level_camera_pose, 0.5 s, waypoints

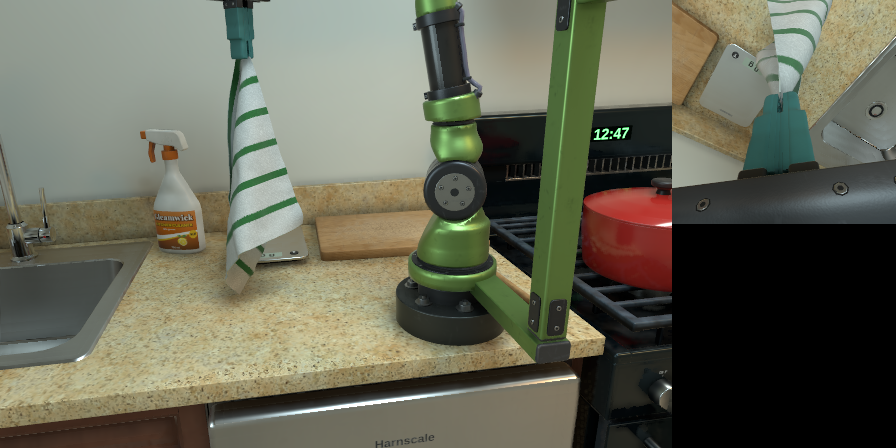R -148 -19 841, -1 100 0, -60 -1 -80, 2. Camera 394, -1 31 95, 100 4 0
R463495460499600500440499420002

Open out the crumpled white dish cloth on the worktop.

R479494477500600500440500420003
